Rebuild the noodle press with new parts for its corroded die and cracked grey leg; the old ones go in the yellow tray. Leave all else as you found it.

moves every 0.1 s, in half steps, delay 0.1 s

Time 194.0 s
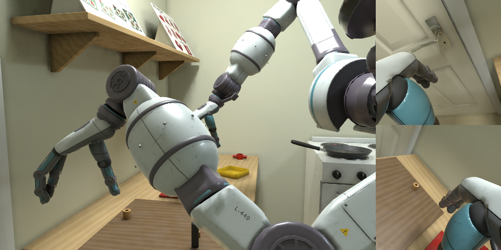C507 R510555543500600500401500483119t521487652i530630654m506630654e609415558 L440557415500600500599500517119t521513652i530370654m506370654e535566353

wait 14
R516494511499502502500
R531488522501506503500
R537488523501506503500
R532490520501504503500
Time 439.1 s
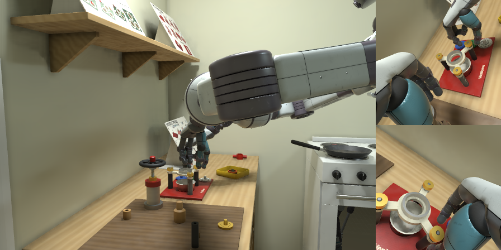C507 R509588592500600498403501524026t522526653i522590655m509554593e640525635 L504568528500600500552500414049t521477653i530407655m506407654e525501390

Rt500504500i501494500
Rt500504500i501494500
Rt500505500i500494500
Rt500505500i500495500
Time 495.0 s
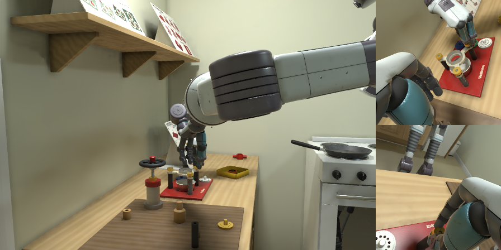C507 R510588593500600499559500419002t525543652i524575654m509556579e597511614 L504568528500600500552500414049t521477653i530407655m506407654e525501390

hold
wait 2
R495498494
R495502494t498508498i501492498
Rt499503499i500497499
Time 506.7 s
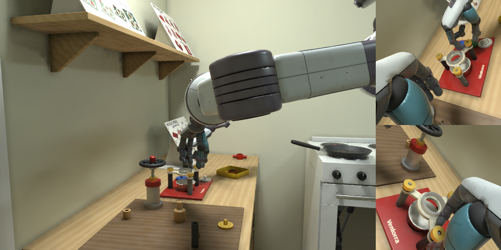C507 R509588592501600500404501474019t522530653i523585655m508554593e635499640 L504568528500600500552500414049t521477653i530407655m506407654e525501390

R498500501501562502500e508534498
R497500499503566501500e495528494
R496496500503574501500e482526487
R498500501503584501500e468532481
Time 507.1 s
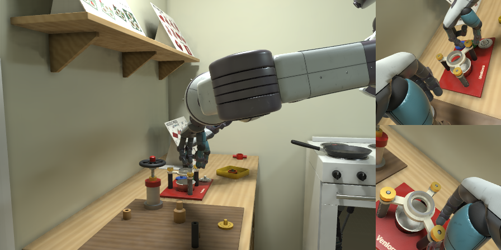C507 R509588592501600499401501515019t522530653i523585655m508554593e636504640 L504568528500600500552500414049t521477653i530407655m506407654e525501390

R497498499503590501500e451532474
R499502498504594498500e434532464
R497500499504596498500e425530455
R497498499504592498500e424528451
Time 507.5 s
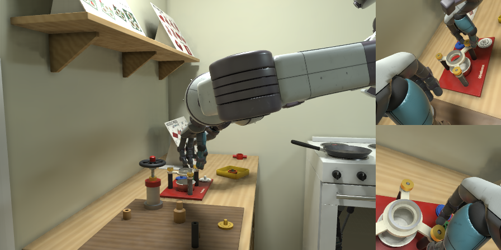C507 R509588592500600498438502578019t522530653i523585655m508554593e623513632 L504568528500600500552500414049t521477653i530407655m506407654e525501390

R500500500505572497500e436524459
R502500499505548497500e454518467
R500498500504526498500
hold
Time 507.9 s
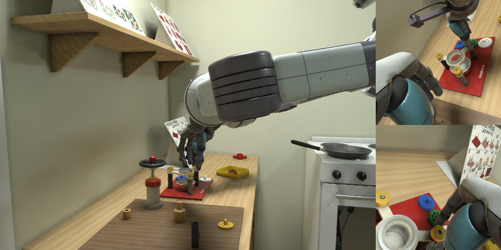C507 R509587592499600499472501596019t522530653i523585655m508554593e614516626 L504568528500600500552500414049t521477653i530407655m506407654e525501390

hold
hold
hold
R500500500
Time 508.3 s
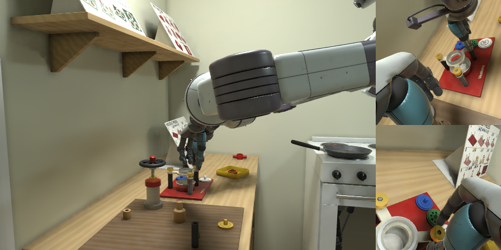C507 R509588592500600500473500596019t522530653i523585655m508554593e614517626 L504569528500600500552500414049t521477653i530407655m506407654e525501390

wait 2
Rt500503500i500497500
Rt500504500i501495500
Rt500504500i501495500
Rt500504500i501495500
Ri499500500
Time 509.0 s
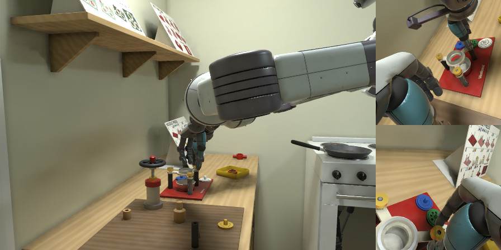C507 R509588592500600500473500596012t522535653i523580655m508554593e614517626 L504569528500600500552500414049t521477653i530407655m506407654e525501390

Rt500499500i500499500
Rt500503499i501494498m500500499
Rt501509498i502488497m500499496
Rt501513497i502485496
Rm500500496
R502500499500488500500m500500496
R502500499500466500500t501512497m500500496
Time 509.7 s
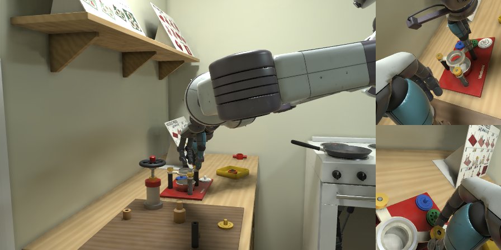C507 R509588592500600500473500596009t522536653i523578655m508554589e614517626 L504569528500600500552500414049t521477653i530407655m506407654e525501390

R502500499500440500500m500500496e545478535
R500500500498420501500m500500496e563470544
R500498500498408501500e573468546
R502498499498404501500m500500496e573468541
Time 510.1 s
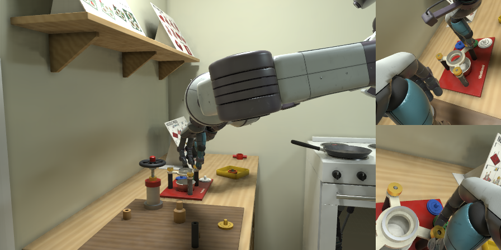C507 R509588592501600500438500578009t522537653i523578655m508554584e622513632 L504569528500600500552500414049t521477653i530407655m506407654e525501390

R502500499496408502500e565470534
R502500499496412502500e550470528
R503502501496418502500m500502498e531458520
R503502501496430500500e514460513
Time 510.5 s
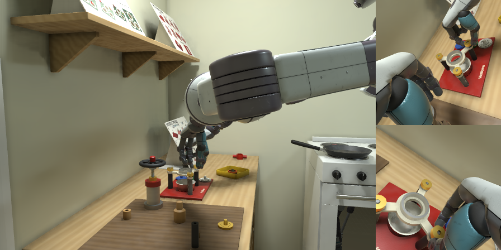C507 R509588592501600501401501515009t522537653i523578655m508554580e635504640 L504569528500600500552500414049t521477653i530407655m506407654e525501390

R501500502496440500500e505468506
R501502502496444500500
R501500502498446501500t501511497i502487496
R501500502498446501500i502488497
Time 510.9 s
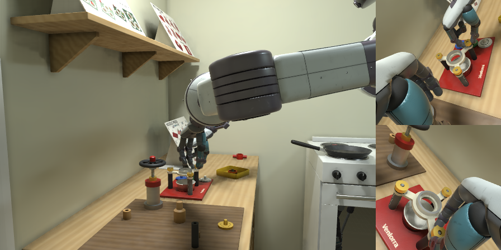C507 R509588592500600500404500470005t522540652i524576654m509556578e635499640 L504568528500600500552500414049t521477653i530407655m506407654e525501390

R499498503497446499500
R498498501499444498500e485538488
R498500501499438498500e477550482
R498500501497432499500e463542476
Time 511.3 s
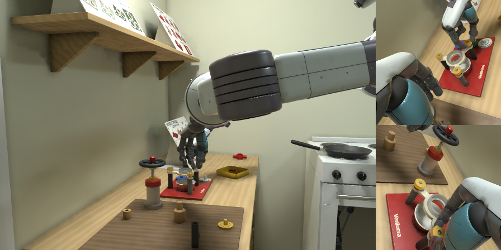C507 R509588592500600501424500435005t523540652i524575655m509556578e631505638 L504569528500600500552500414049t521477653i530407655m506407654e525501390

R499500503497422499500e446530469
R498500501499412498500e427522459
R497500499501406497500e411516449
R497500499501404497500e402506440
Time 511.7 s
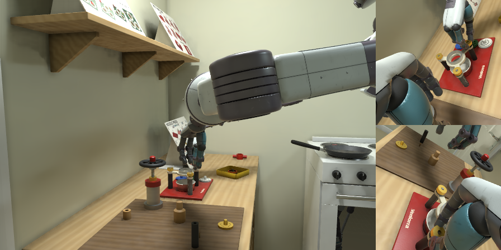C507 R509588592499600500473499404005t523540652i524575655m509556578e618511630 L504568528500600500552500414049t521477653i530407655m506407654e525501390

R498500501501404497500e401498434
R498500501501406497500e404492430
R497500499503420496500e419490438
R497500499503442496500e441490454
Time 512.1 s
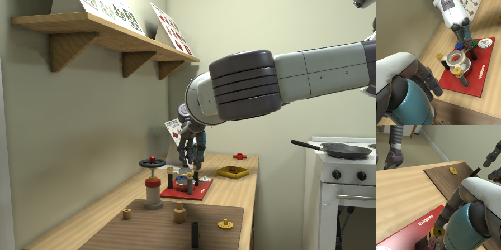C507 R509588592499600498533499406005t523540652i524575655m509556578e604511621 L504568528500600500552500414049t521477653i530407655m506407654e525501391

R497496499504466498500
R497492499504484498500t498510498i502488496
R500490500
hold
